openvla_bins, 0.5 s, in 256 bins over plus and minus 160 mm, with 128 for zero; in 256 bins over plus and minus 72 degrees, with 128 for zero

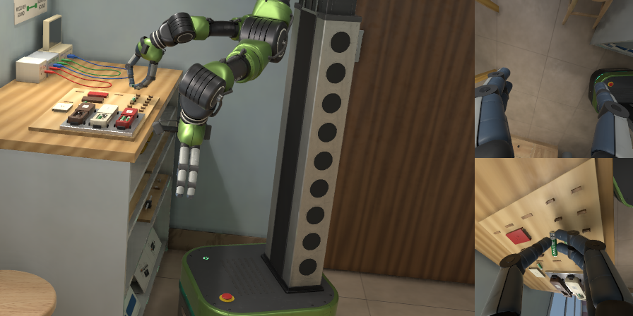R -326 -239 2256, -41 89 19, 86 45 -24, 5, tips 0 -12 145, 12 10 147, -12 10 146. L -119 51 1545, -17 96 23, -14 -26 96, 126, tips 0 75 145, 12 -74 147, -12 -74 147. Base. Camera 1413, 10 -94 -33

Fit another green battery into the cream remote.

123 135 82 87 164 145 0 128 128 128 128 128 128 128 128 128 128 128 128 128 128 128 255 128 128 128 128 128 128 128 128 128 128 128 128
